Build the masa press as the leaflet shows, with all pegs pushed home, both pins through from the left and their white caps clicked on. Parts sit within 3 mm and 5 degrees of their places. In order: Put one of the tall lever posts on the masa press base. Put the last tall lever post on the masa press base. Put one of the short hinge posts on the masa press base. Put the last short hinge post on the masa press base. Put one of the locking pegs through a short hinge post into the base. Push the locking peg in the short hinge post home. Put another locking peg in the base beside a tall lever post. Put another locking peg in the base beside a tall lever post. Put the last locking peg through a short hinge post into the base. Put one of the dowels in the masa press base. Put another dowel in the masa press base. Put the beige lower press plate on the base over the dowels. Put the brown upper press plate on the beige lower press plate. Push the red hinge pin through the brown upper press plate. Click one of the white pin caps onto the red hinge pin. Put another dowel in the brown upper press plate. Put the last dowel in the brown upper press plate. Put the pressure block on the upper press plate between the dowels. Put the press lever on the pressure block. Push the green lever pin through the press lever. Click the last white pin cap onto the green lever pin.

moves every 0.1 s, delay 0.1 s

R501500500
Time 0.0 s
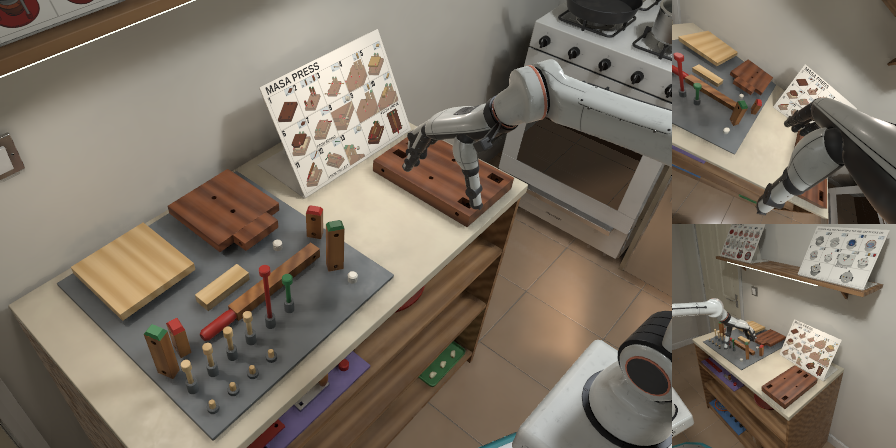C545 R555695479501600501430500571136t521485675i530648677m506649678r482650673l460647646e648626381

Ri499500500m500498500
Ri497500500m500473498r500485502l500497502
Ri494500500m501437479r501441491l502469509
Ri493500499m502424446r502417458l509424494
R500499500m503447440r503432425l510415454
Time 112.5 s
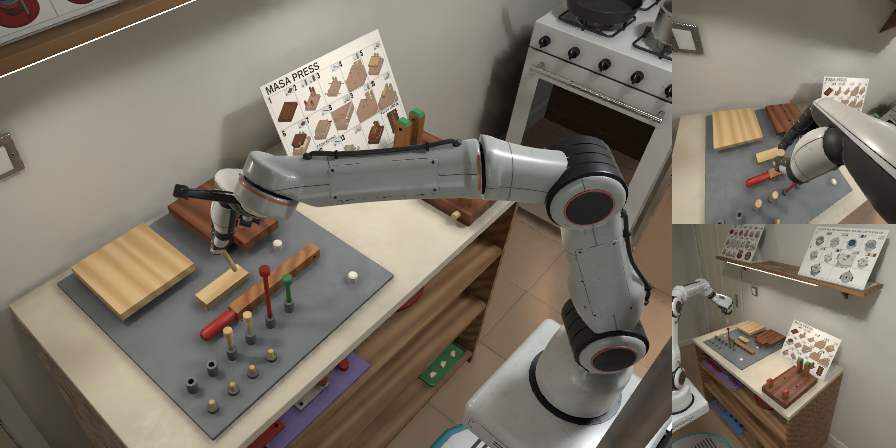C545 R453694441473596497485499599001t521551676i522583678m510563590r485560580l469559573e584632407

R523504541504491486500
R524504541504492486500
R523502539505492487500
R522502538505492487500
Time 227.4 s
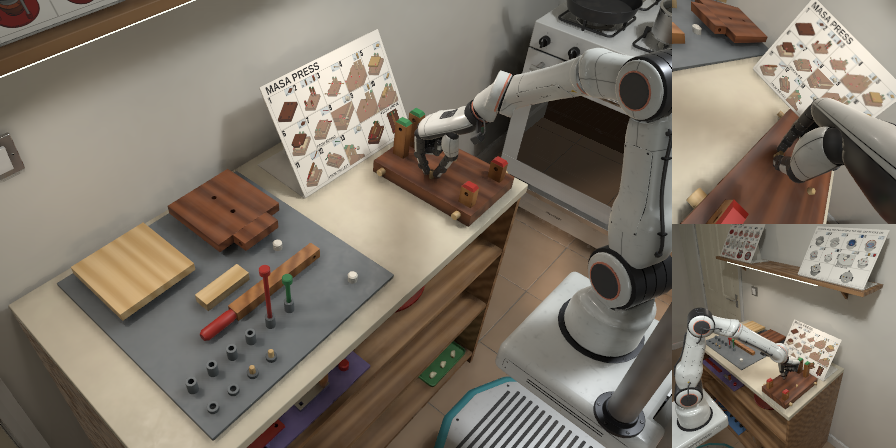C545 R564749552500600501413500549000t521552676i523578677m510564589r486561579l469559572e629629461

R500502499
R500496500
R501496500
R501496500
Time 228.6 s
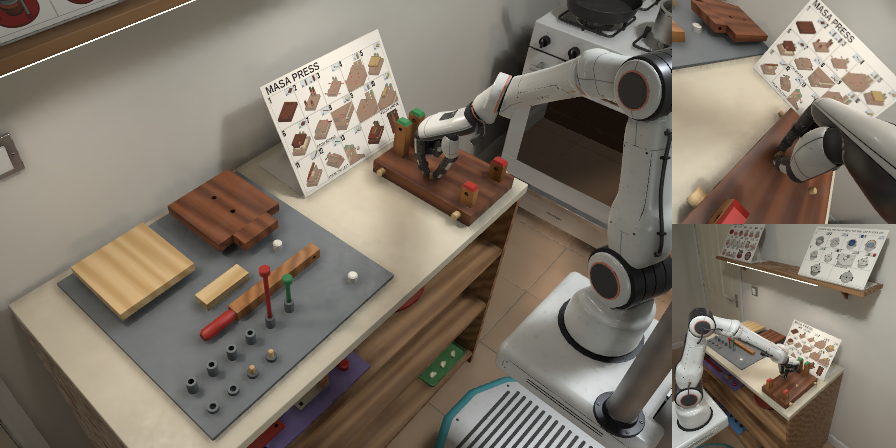C545 R564750552500600501413500549000t521552676i523579678m510564589r486561579l469559572e629629462

Rt500499500i500501500
Rt500499500i499501500
Rt500499500i499502500
Rt500498500i499503500
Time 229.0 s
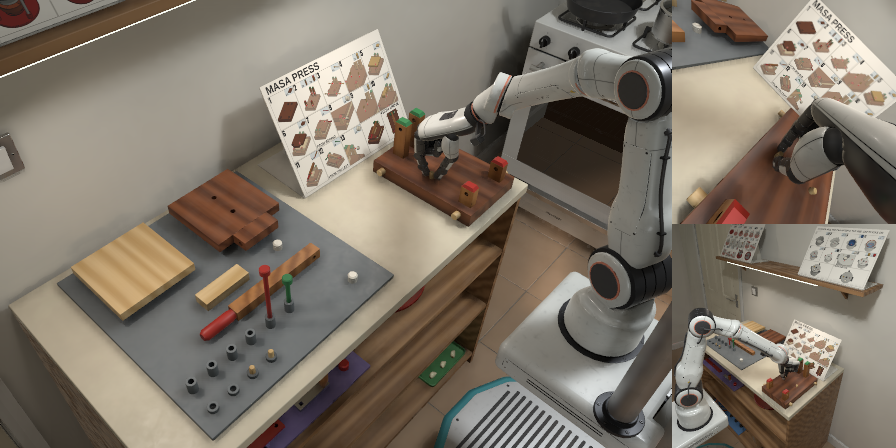C545 R564750552500600501413500549001t521549676i523580678m510564589r486561579l469559572e629629462

Rt500495500i499507500m500499502r500499502l500499502
Rt500494500i499508500m500501505
Rt501494500i499508500m499500507r500497509l501497507
Ri499506500m500496508r500498506l501498504
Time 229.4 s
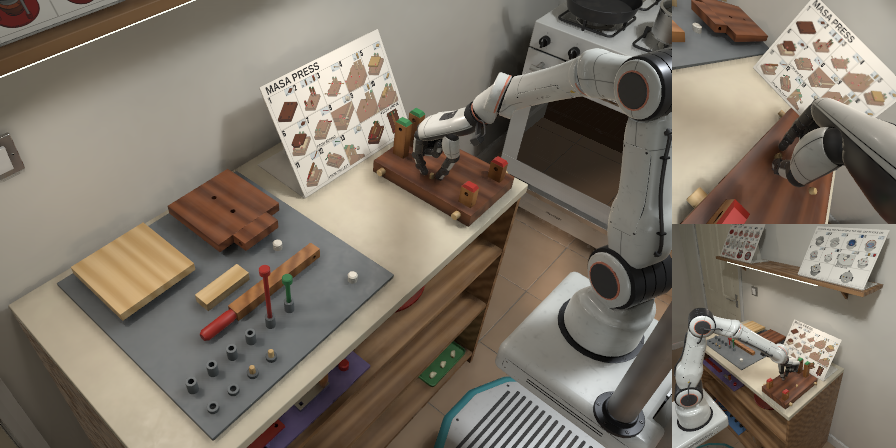C545 R564750552500600501413500549011t521544676i522588677m509564594r486559583l469558575e629629462

Rt500497501i499504501m499498509l501498508
Rt500501500i500502500m500499508r500499507l501499507
Rt501509498i501493498m500501503r500500505l501500504
Rt501517496i502484496m500501497r500501499l500501497
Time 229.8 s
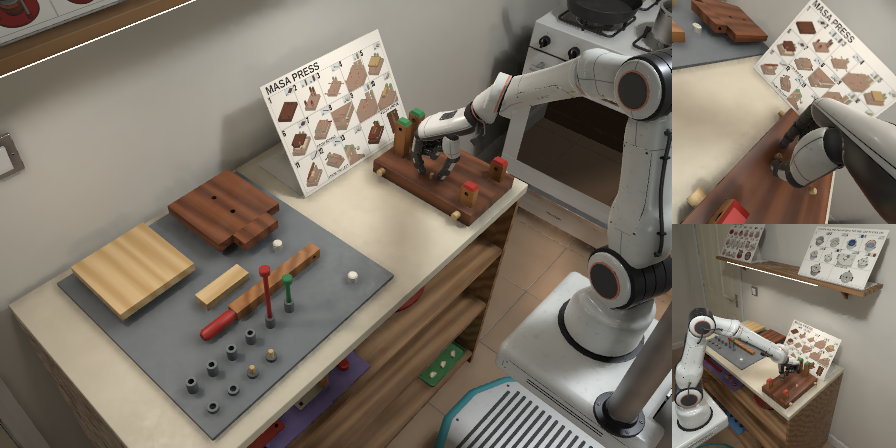C545 R564750552500600501413500549010t522545676i522590677m509562604r486557592l470555584e629629462

Rt502521494i503480494m500500495r500500496l501500496
R501498500t501515495m500500495r500500496l501501496
R501496500t501508498i501495499m500500496r500501496l501501497
R501494500t500503500i500501501m500500496r500501496l501501497
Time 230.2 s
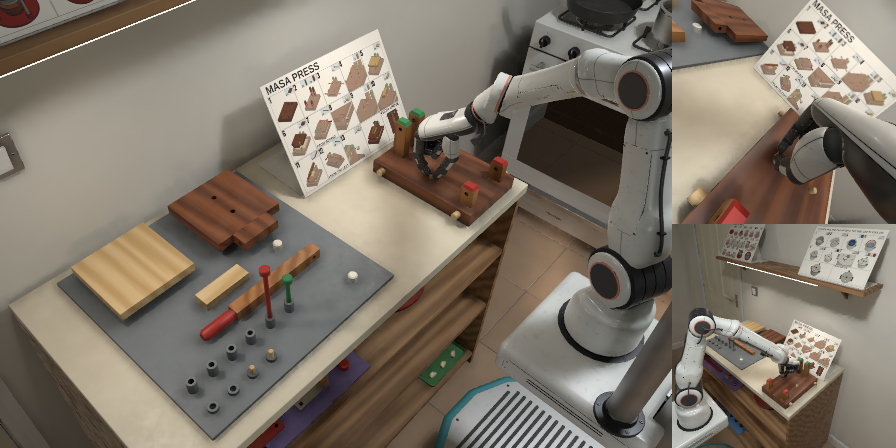C545 R564749552500600501413500549000t523556673i524576674m509562597r486558587l470557579e629629461

R500494500t499495502i498509503m500500496r500501496l500501497
R500493500t499497501i499505502m500500496r499501497l500501497
R500492500t499489503i498509503m500500505r499499505l500499504
R500493500t499491502i499506502
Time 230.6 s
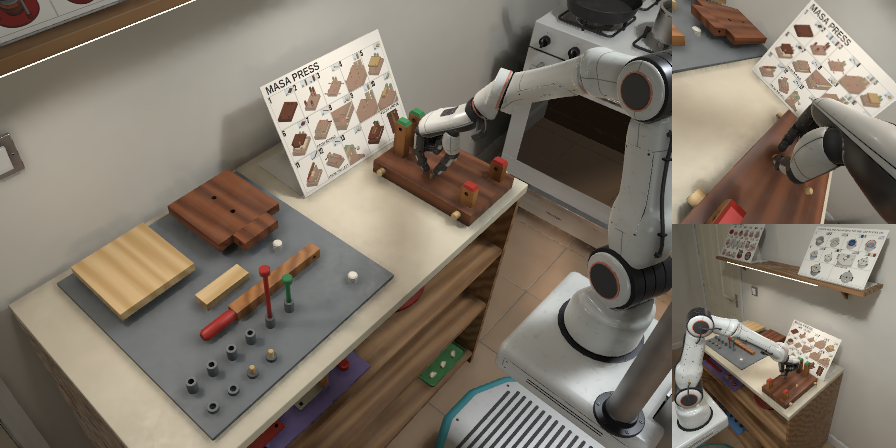C545 R564746552500600501413500549000t522552675i523584677m509562595r486558584l470558576e630629460

R501495499
R501497499t500498500m499500503r500500503l500500502
Rm499500503r500500503l500500502
Rm500500503r500500503l500500502
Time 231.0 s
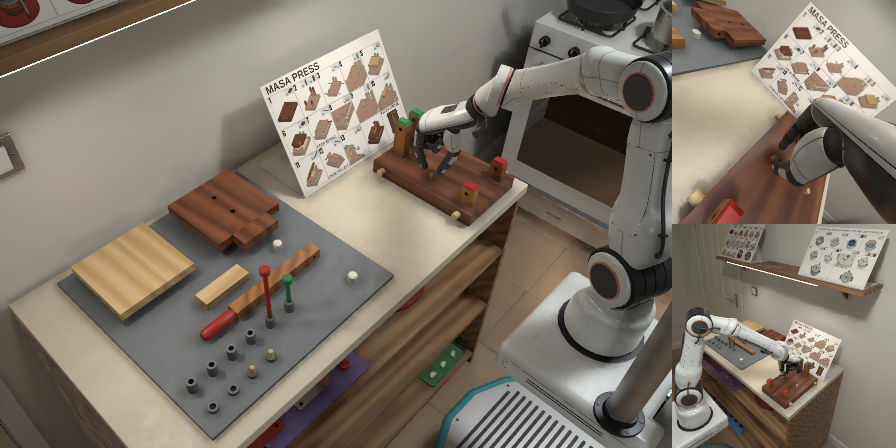C545 R564745552500600501413500549009t521545676i522588678m509562601r486557591l469556582e630628459

Rm500500503r500500503l500500502
Rt500503500i500496500m500500503l501499502
R501500499t500505500i500494500
R502501498i501494500
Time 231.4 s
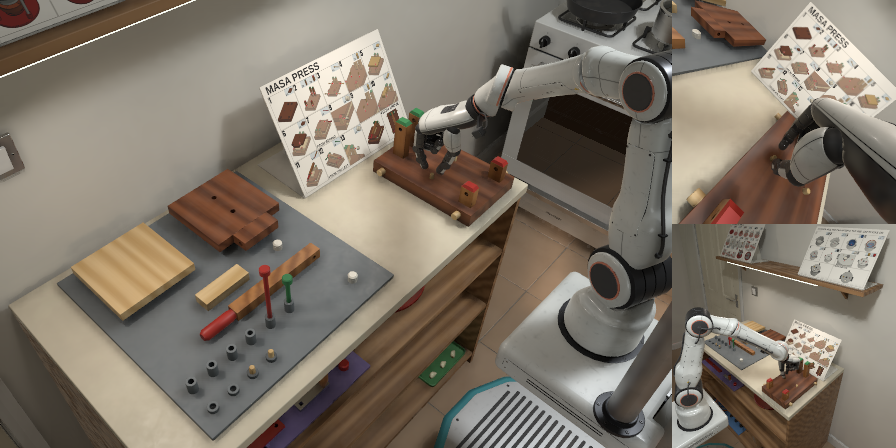C545 R564745552500600501413500549004t522548677i522585679m509562605r486557593l470555584e630628459

R502502498t500504500i501494500
R501503499t500504500i501494500
R501504500i500494500
R501504499t499504500i500494500
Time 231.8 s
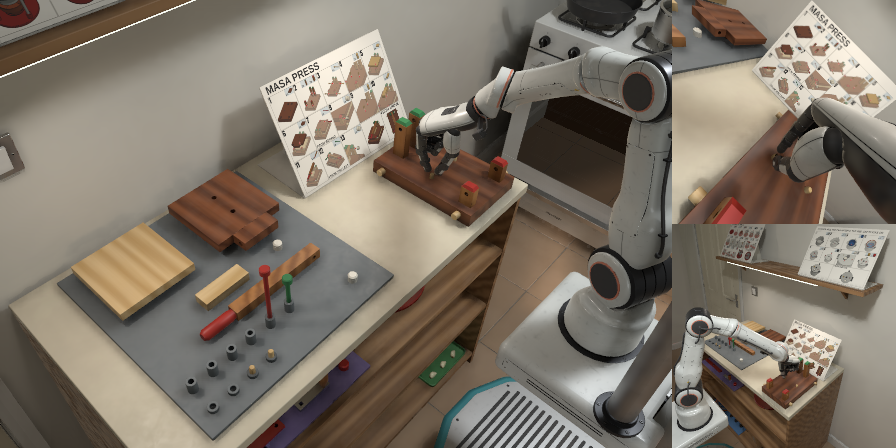C545 R565747552500600501413500549000t522553677i523578679m509562605r486557594l470555584e630628460

R501504499t499504500
R501504499t500504500
R501505499t500505500
R501506499t501505498i501492497
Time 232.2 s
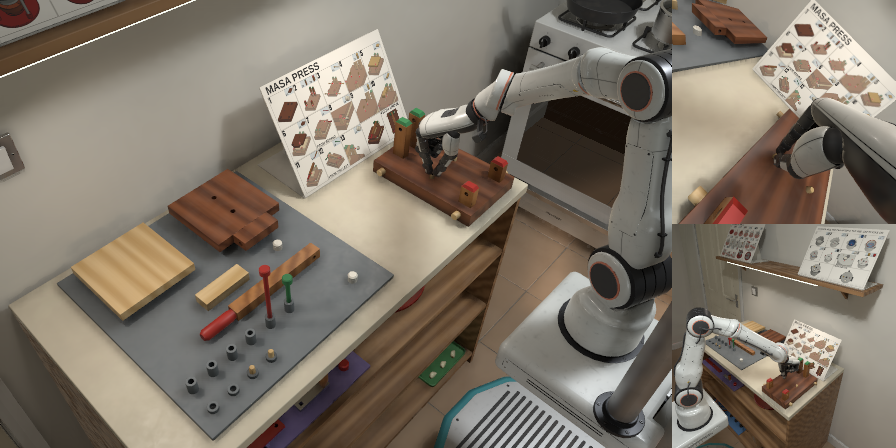C545 R565748552500600501413500549000t521556677i523575679m509562605r486557594l470555584e630629460

Rt501505498i502491497m500500498r500500498l500500498
Rm500500497r500501497
Rt501506498i501493498m500500496r500501497l500501497
hold
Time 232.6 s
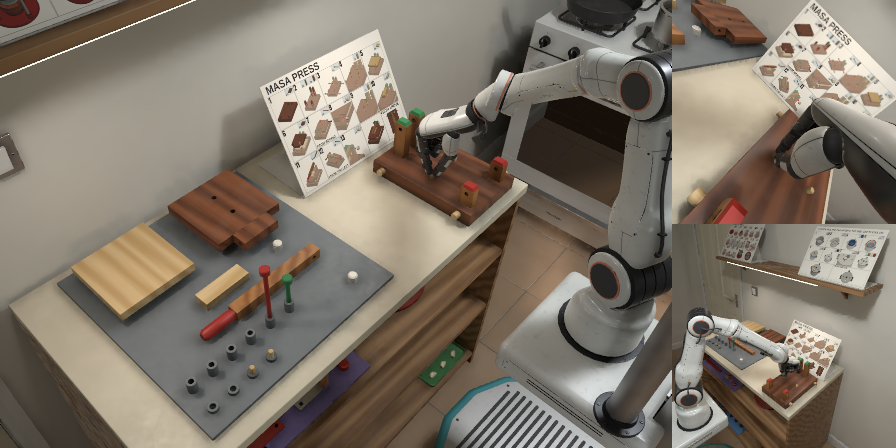C545 R565748552500600501413499549000t521556676i524574678m509562602r486558591l470556582e630629461

hold
R501497498
R501487498
R500474498500501500500m500500499r500500499
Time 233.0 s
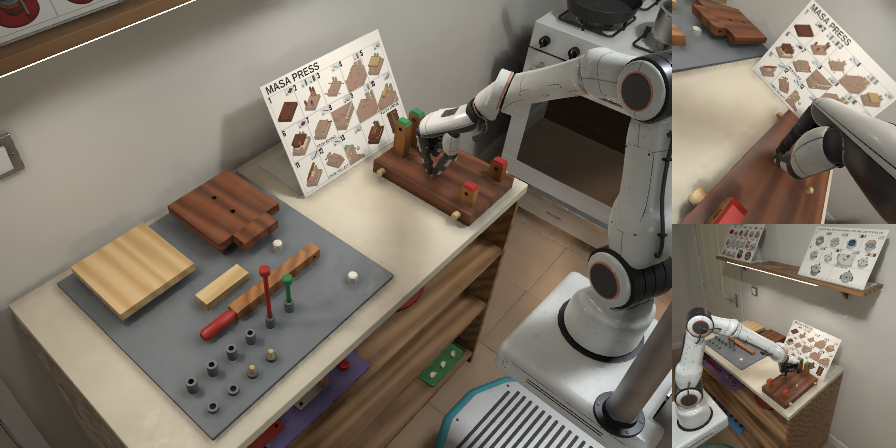C545 R565746552500600501413500549000t521556676i524573678m509562601r486558590l470556581e630628459

R499465499499503500500t501507498i502492497r500500498l501500499
R498467498498507500500t501508498i502491497m500500498
R497473497497511500500t501509497r500500498l500500498
R495477497496514500500t501510497i501490496m500500498
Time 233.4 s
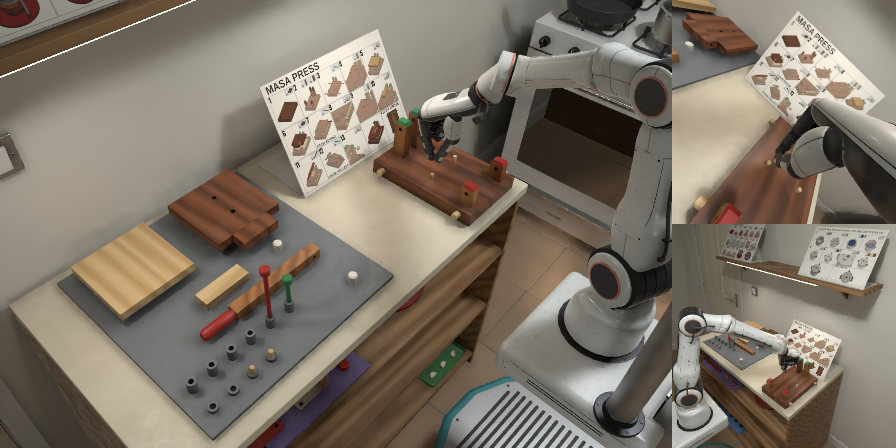C545 R564733551500600498418501557000t522557676i524573678m509562599r486558588l470556580e633627452

R493481497495515500500t501511497i501488496r500501498
R492483496495516501500t501511496i502488495m500500499
R493483496495517501500t501512496i502486495m500500499l501501499
R493483496495517500500t502514495m500500498r500500499
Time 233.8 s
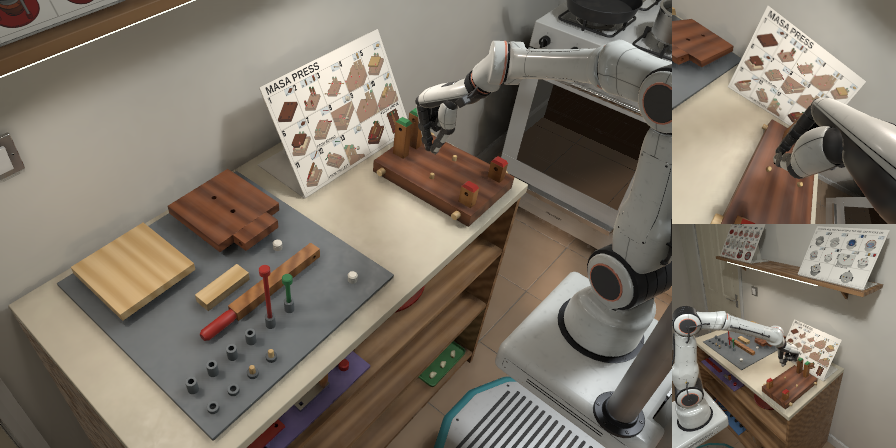C545 R560725549497600491434505575000t521557676i524572678m509562597r486559587l470557579e634626448

R493484496495516500500t502515495i503485494r500500498l500501499
R492484496495516501500t502516495i503484494l500500499
R493484496495516501500t502517494i503483493m500501499l500500499
R494484496496516500500t502518494i503482493m500501499r500501499l501500499
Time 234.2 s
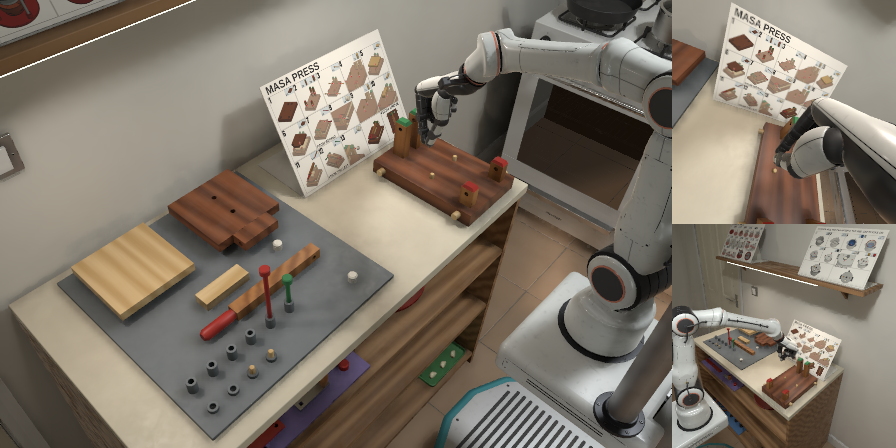C545 R557719547493599484454511588000t521558676i524572678m509562596r486559585l469557577e634626446

R494484497496516500500t502518493i503481492m500501498r500501499
R492485496496517500500t502519493i503480492r499501498l500500499
R490487495497517500500t502520492i503479491
R487489493498516499500t503521492i504478491m500500499l500501499
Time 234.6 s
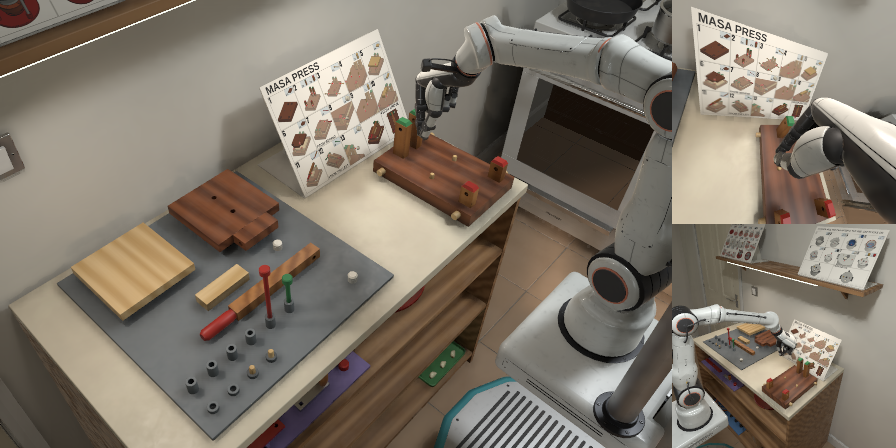C545 R553712545488598482478515596000t522558676i527572678m509563594r485559583l469557576e634626445

R484490493500516498500t502522492i501477490m500500499r500501499l501501499
R481492494501516497500t501523491i498477489m500500498r500501499l501501499
R480492494502516497500i504475489r500501498l501500499
R479493494502516496500t504525490i505474488l500500499
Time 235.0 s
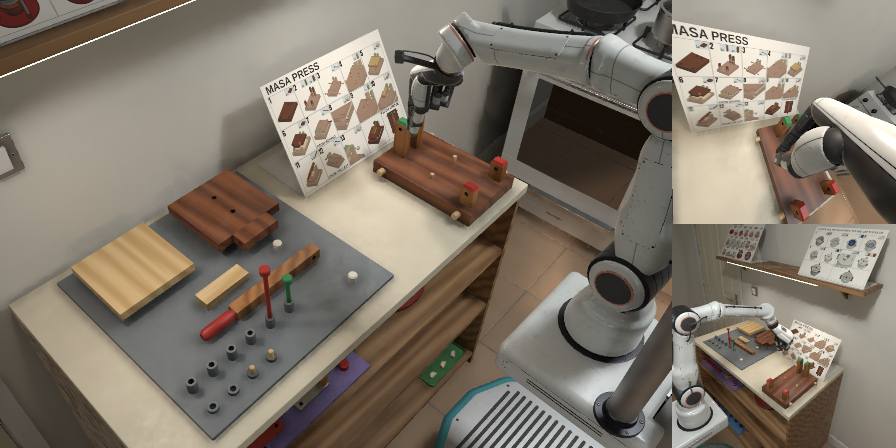C545 R545708543487598486504514599000t520558676i524572678m509563592r486560582l469559575e630626446

R479494494502516496500i505473488m500500499l500500499
R477494493502517497500t504527489r500500499
R478494492502516497500i505472487m500501499l501500499
R478494492502516497500t504528488i505471486m500501499r500501499
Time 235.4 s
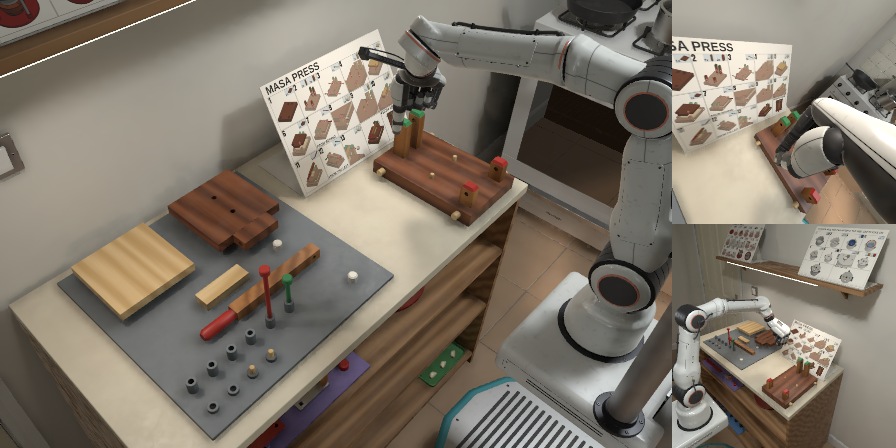C545 R535705541488599493529510595000t520558676i524572678m509563591r486560581l469559574e621628451

R478495493502516497500i505470486m500500498r500501498l500501499
R479495493502516497500m500500499
R480494492502516496500m500500499
R480494493501515497500
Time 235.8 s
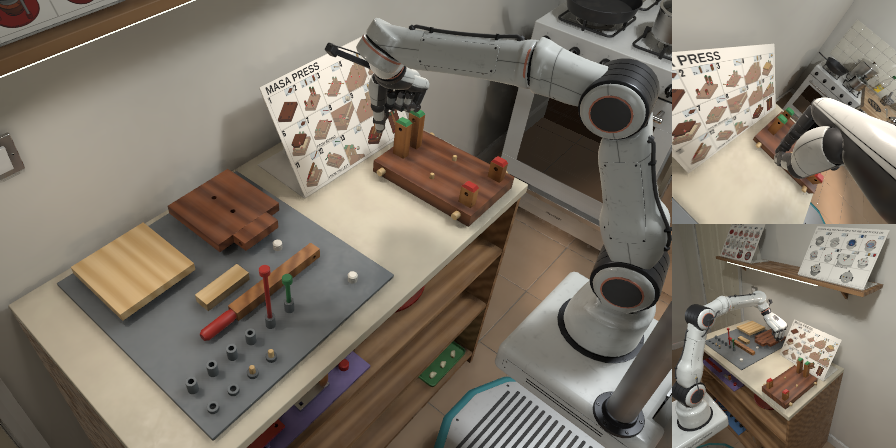C545 R526703538492600500552504585000t520558676i524572678m509564589r486561580l468560573e609632455

R481495494501514497500
R486497495500511498500
R490499497500507499500
R496499499500503499500
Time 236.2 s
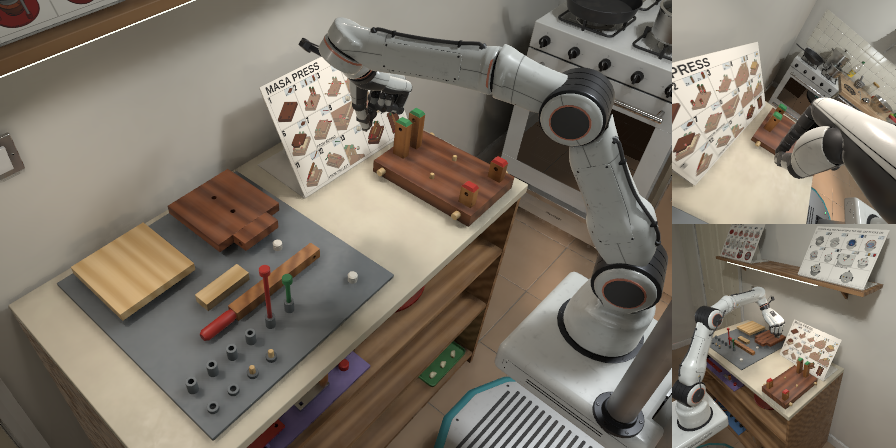C545 R519701536495600504566501575000t520558676i524572678m509564589r486561579l468560573e597638459

hold
hold
hold
hold
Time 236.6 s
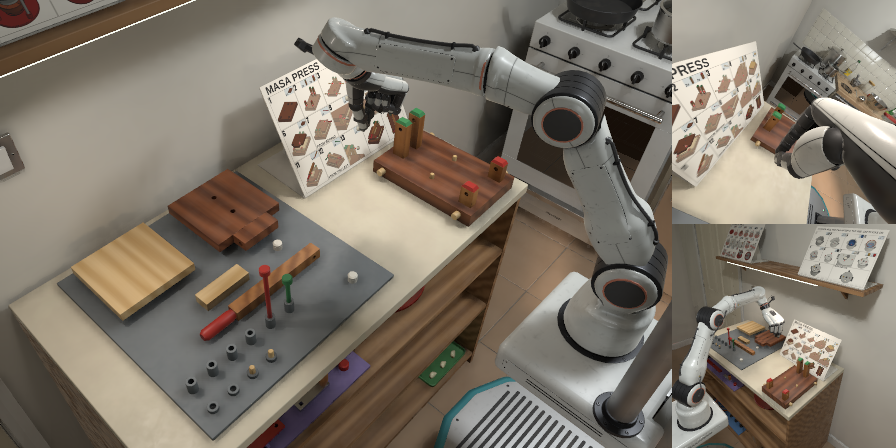C545 R519701536496600504567500574000t520558676i524572678m509564589r486561579l468560573e596639459

R502500500
R503500500
hold
hold
hold
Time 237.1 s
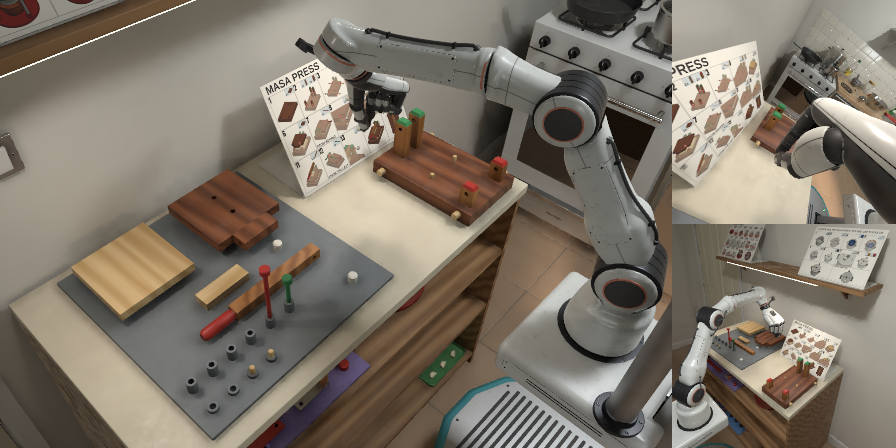C545 R519701536496600503567500575000t520558676i524572678m509564589r486561579l468560573e597639459

Rt503521492i503482493m500500501
Rt499496502i499510501m499501518r500497504l501499501
Rt502447504i498552500m497524553r498503540l503493519
Rt502408488i500590484m496577565r495545574l501511560
Rt500411478i506593471m498614537r494611561l492570571
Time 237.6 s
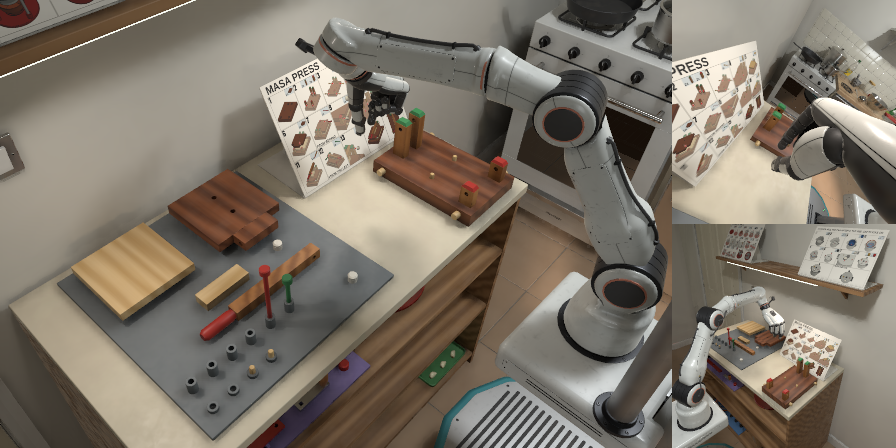C545 R519701536496600503567500575078t522508680i523625678m506590646r484565625l470551600e597639459

Rt497445475i507561469m500586507r496611524l482623523
Rt499473480i504524482r502568492l488601484
Ri501507494m500516493r503520492l495547472
Ri500501498m500510495r502514492l501511488
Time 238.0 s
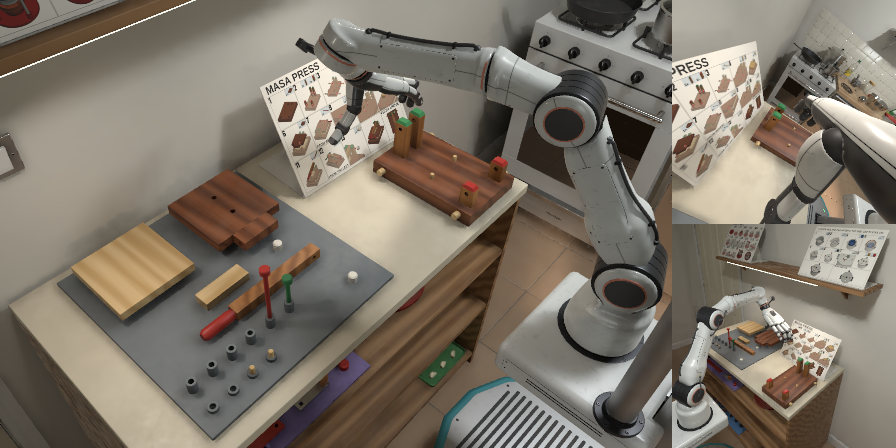C545 R519701536496600504567500575136t521449651i530684648m506678652r482675649l456674623e597639459

Rt500498498r500511494l500506493
Rt500499499l499504494 B500503500
B501510500
B502518500
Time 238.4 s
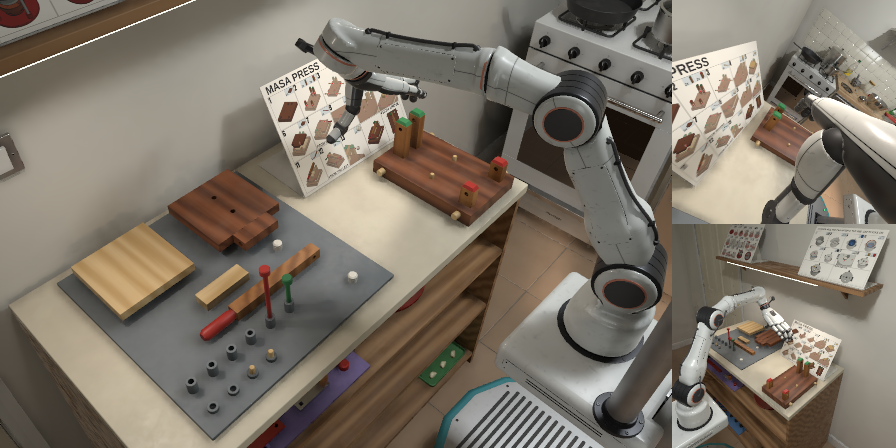C545 R518701536495600503567501575136t521447649i530684647m506685648r482686643l456679616e595639458

B503526500
B504533500
B505540500
B505547500
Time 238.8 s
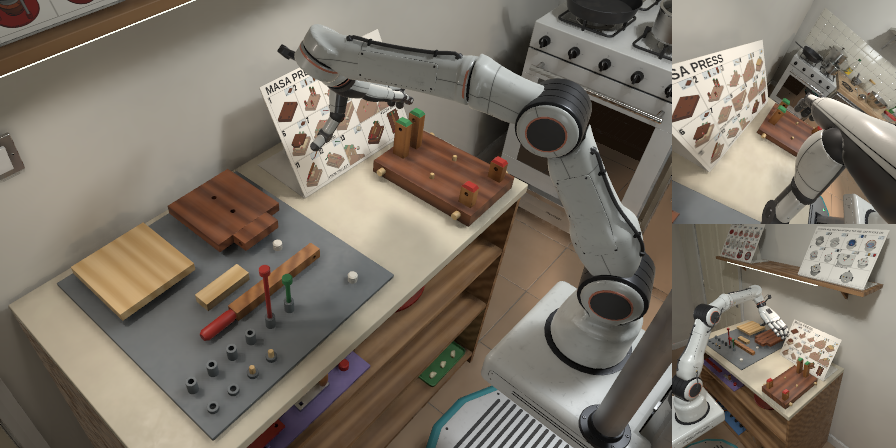C545 R507701527495600503567501575136t521447649i530684647m506685648r482686643l456679615e585639449

B506553499
B507557499
B507563500
B507567500
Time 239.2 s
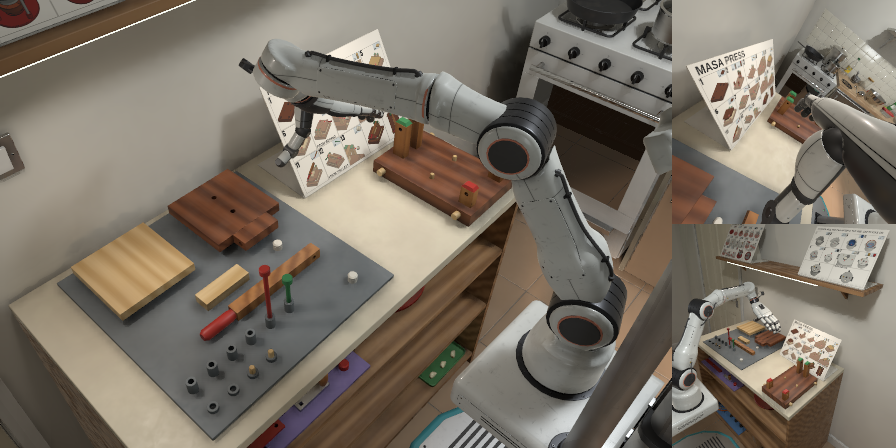C545 R488701512495600503567501574136t521447649i530684647m506685648r482686643l456679615e565639434

B507569500
B508570500
B508571500
B508570499
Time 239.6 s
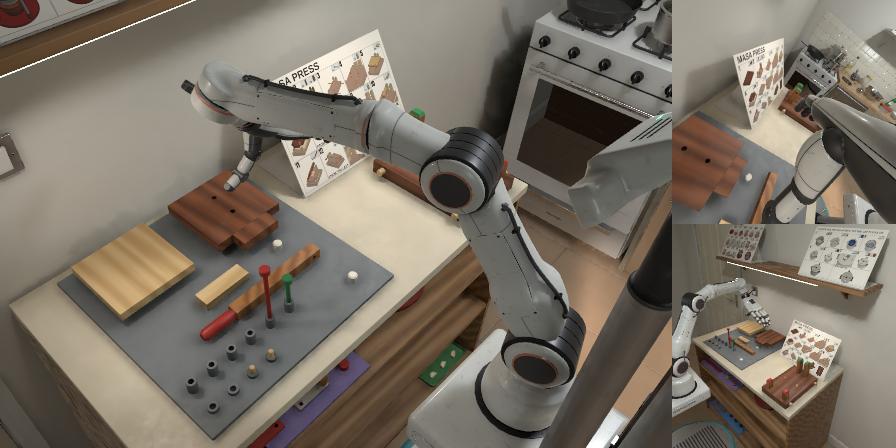C545 R463701493496600503567500574136t521447649i530684647m506685648r482686643l456679615e541639415

B508569499
B508567500
B507565500
B507561500
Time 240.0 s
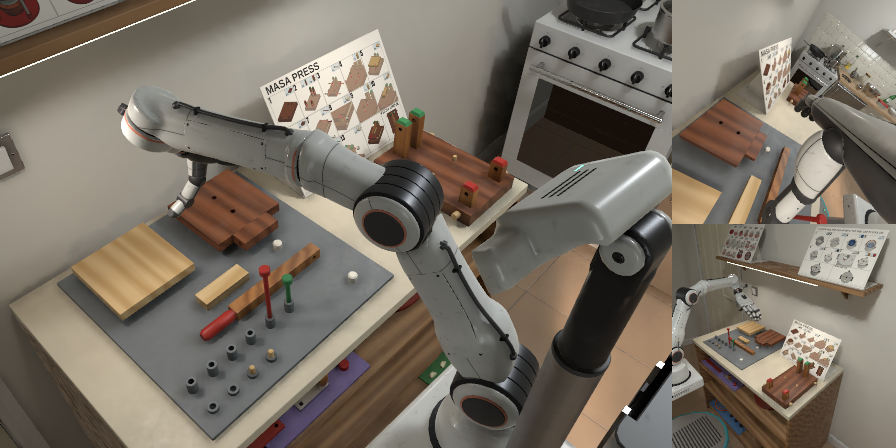C545 R440701475496600504567500574136t521447649i530684647m506685648r482686643l456679615e518639397

B506556500
B506550500
B505544499
B504537500
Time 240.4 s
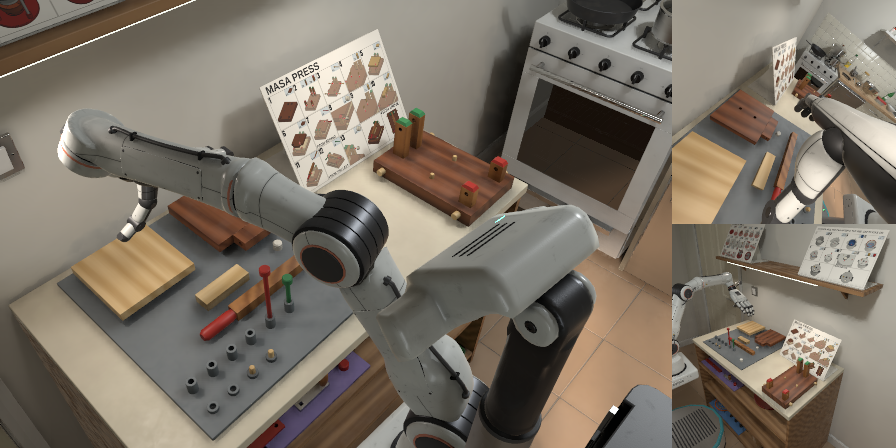C545 R423701461496600504567500574136t521447649i530684647m506685648r482686643l456679615e500639383

B503529500
B502522500
B502514500
B501506500
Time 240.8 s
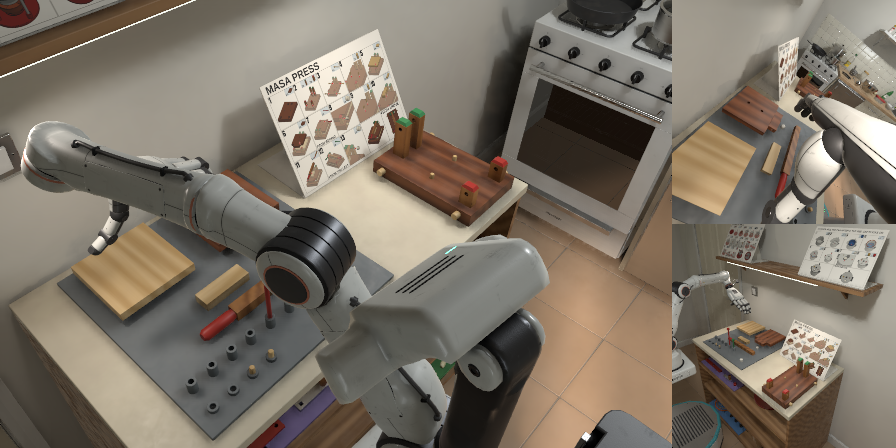C545 R415701454496600504567500574136t521447649i530684647m506685648r482686643l456679615e493639377

hold
hold
hold
hold
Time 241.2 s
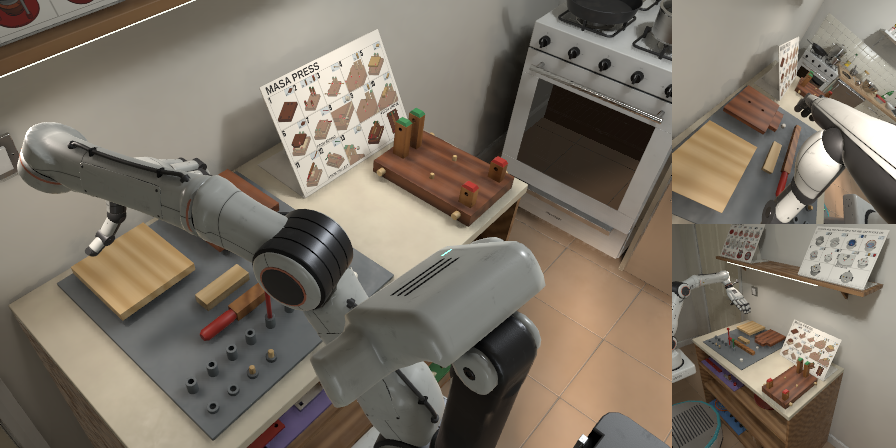C545 R415701455496600503567500574136t521447649i530684647m506685648r482686643l456679615e492639377

R500507500t500505504i500495506m500495506r500495506l501496506
R498517501
R495530503t500505504m500495506r500494506
R493537505t500501500i500499500m500499500l501498503
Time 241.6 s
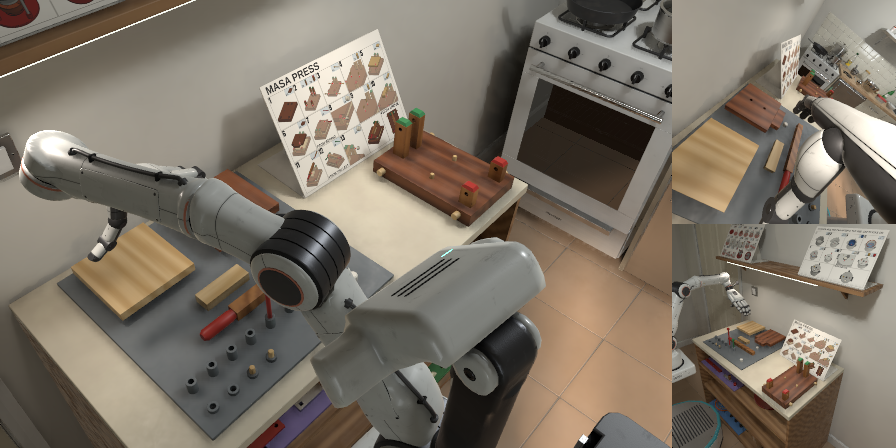C545 R413709455496600503567500574136t521452653i530680653m506680654r483681649l457676621e491640378

R490540507t500506504i500497502m500497501
R485540510t500500499i500501500m500499501
R479538516t500504503i500498502m500497502
R474534521501500501500t500500499i500500501m500500501
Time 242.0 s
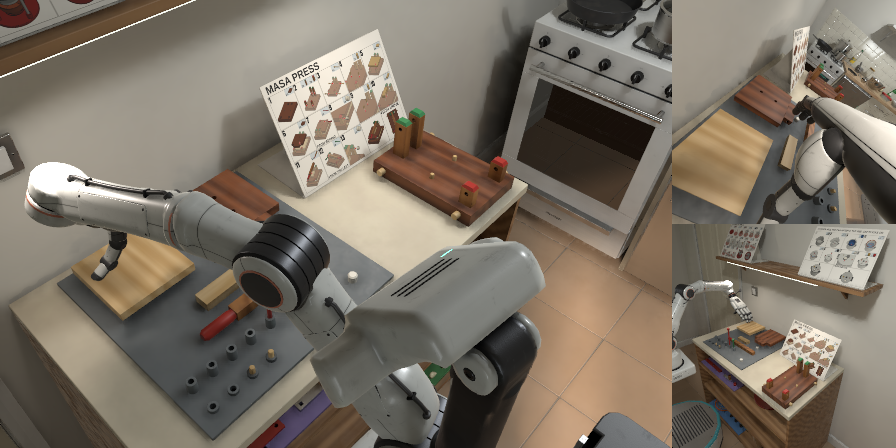C545 R406726460496600503567500574136t521455654i530679653m506678656r483679651l457674622e482648382

R471531523
R470530523t500499499i500500501
R473530522
R477529520
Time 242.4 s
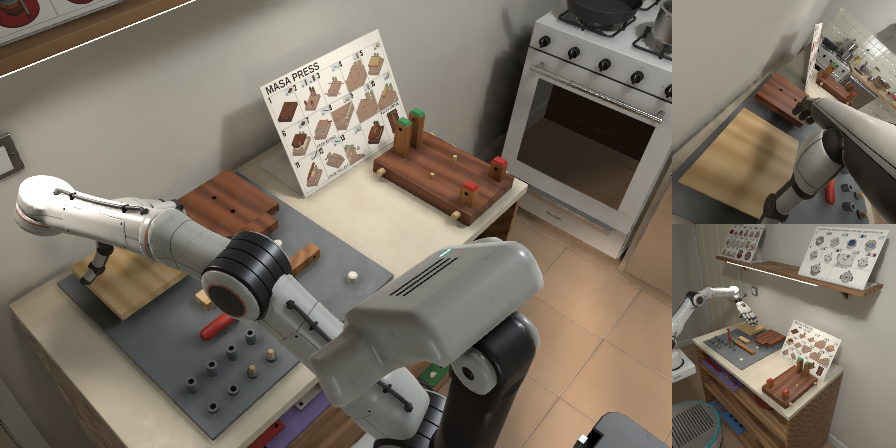C545 R393741470497600503567500574136t521456654i529678655m506678656r483679651l457674622e469666390

R485524514
R491518509
R497508504
R500501501
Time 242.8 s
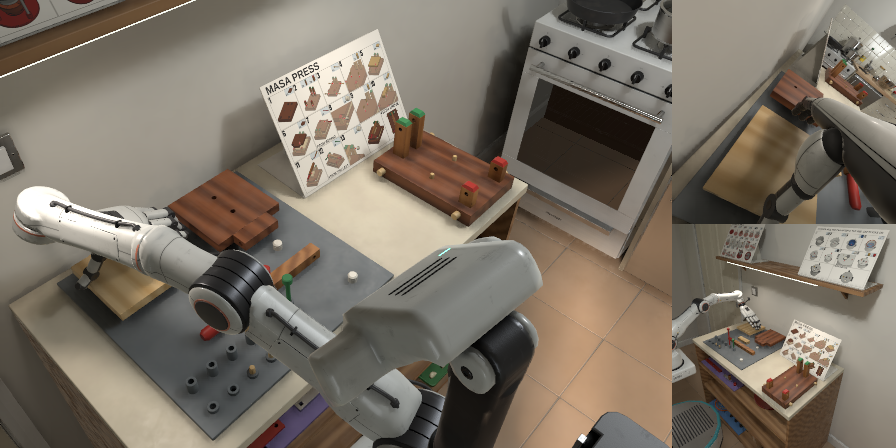C545 R388749474496600504567500574136t521455654i529678655m506678656r483679651l457674622e464676394

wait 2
R501499500
hold
R500498499499500501500
R499496496498500502500
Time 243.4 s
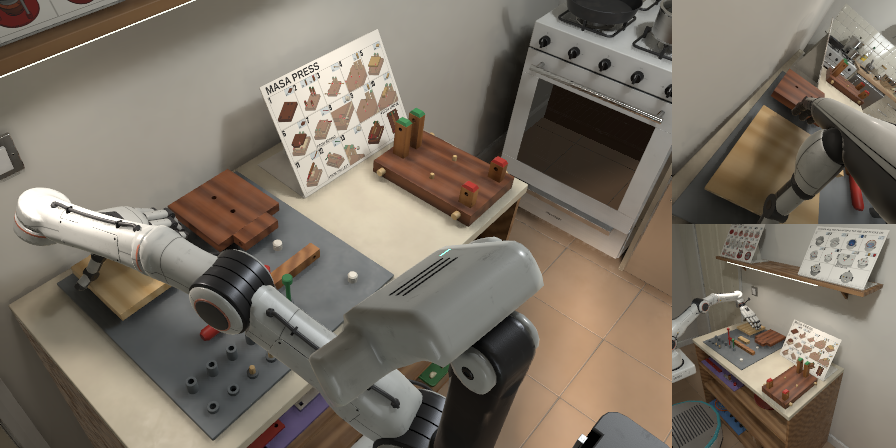C545 R388749474495600504567500574136t521455654i529678655m506678656r483679651l457674622e464676394

R498495495496500502500
R498495495496500502500
R497495495496500503500
R496495494496499503500
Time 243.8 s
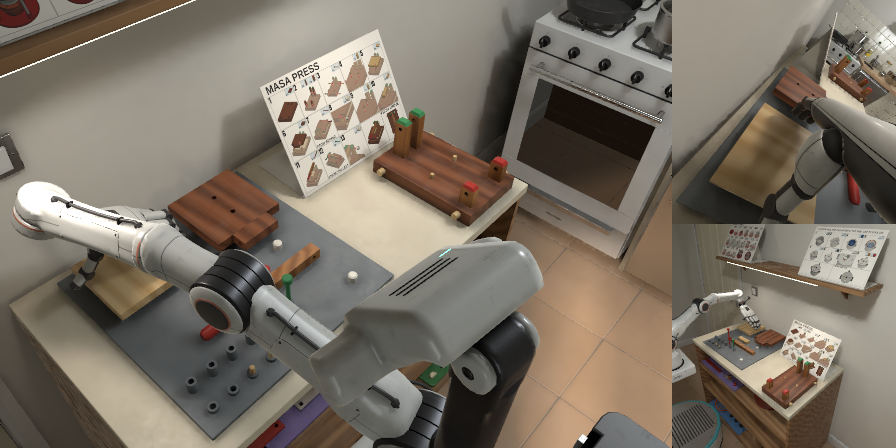C545 R387748472492600499567506574136t521455654i529678655m506678656r483679651l457674622e465676394

R497495495497499502500
R500498497498500501500
R501499499
hold
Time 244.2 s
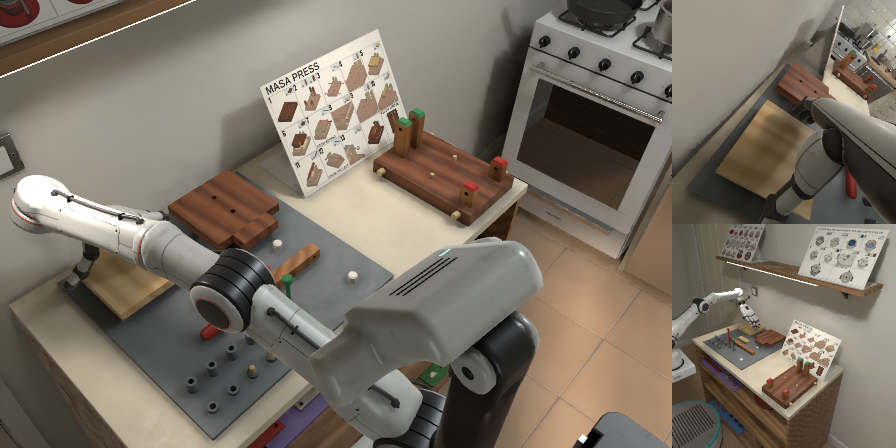C545 R385746470490599495566511574136t521455654i529678655m506678656r483679651l457674622e465676394

hold
Rt491502505i504496505m500496505r496496505l491502498
Rt492512510
Rt492514510i503496504m500496505r497496505l491502498
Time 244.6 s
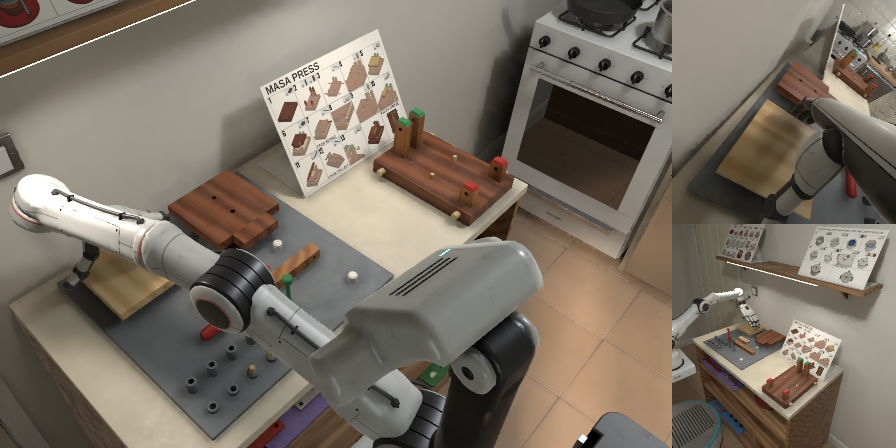C545 R385746470490599495566511574136t516457658i532676658m506676659r480677653l452675622e465676394

Rt491513508i501496504m500496505r500496505l495502497
Rt491508505i500496504m500496505r500496505l496502497
Rt491506503i500498503m500496505r500496504l499500499
Rt491507502i500502500m500496505r500500502l499501499
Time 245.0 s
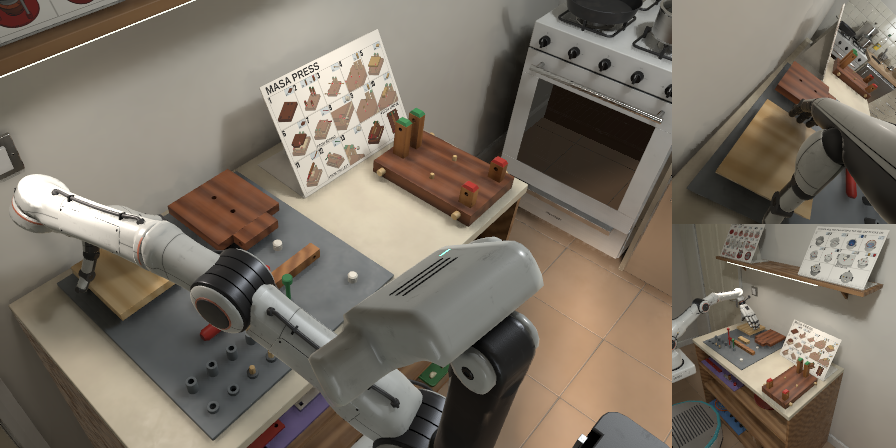C545 R385746470490599495566511574136t505473668i533671663m506671665r479672660l445677619e465676394

Rt492506500i500504498m500498503r500502500l500499500
Rt495504500i500505498m500500502r500503500l501499502
Rt498501500m501500502r500504499l501498502
Rt500501501i501503499r500504499
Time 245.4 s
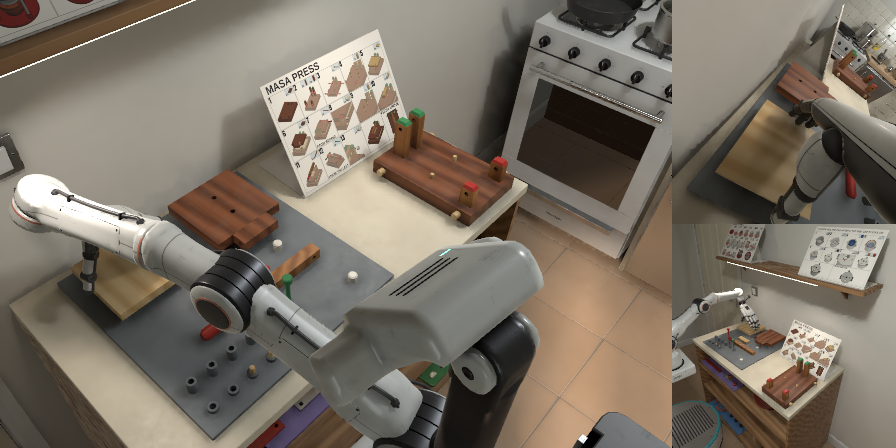C545 R385746470490599495566510574136t496480669i534676661m506670669r479674661l445676620e465676394

Rt500500501i501504498m501501502r500504499l499503496
Ri501505498m500503501r500504498l499503496
R502496501i500504497m500506499r500504498l499503496
R502492501i500505496m500510496r500504498l499501498
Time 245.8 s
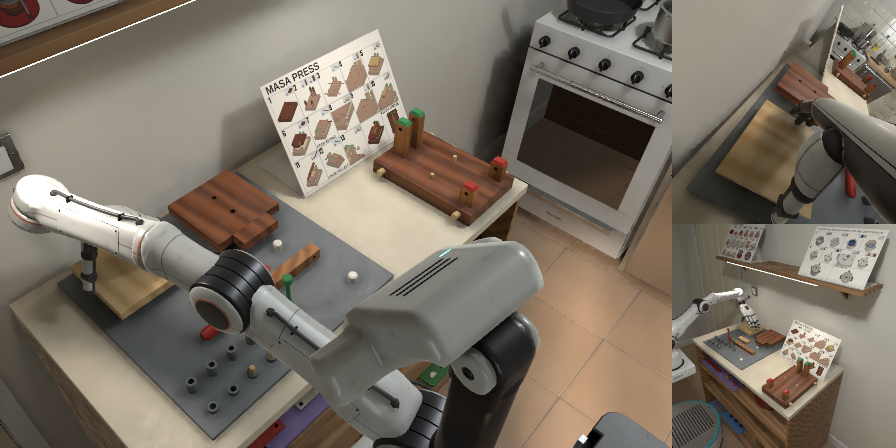C545 R385746470490599495567510574136t496480669i535683659m506672671r479680659l445677619e464676394

R502493501i500505496m499511495l500499500
Ri500505496m500506498r500503499l500499501
Ri500505496m500503500r499503499l501498502
Rm500502501r499503499
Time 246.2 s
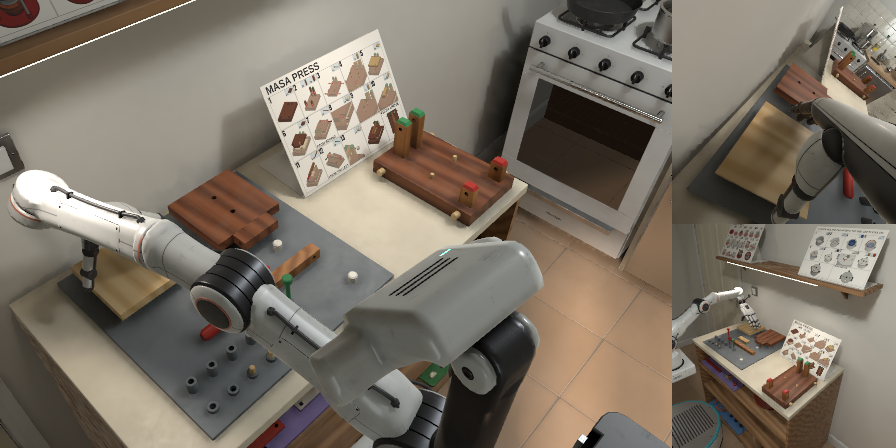C545 R385744470490599495566511574136t496480669i534686656m506683667r478684657l445676619e465676394

Rt500504502i501504496m500504499r498509493
Rt501509503i502504496m500512492r498511491
Ri502504496m500512492r498511491
Ri502506494m500510494r499510490
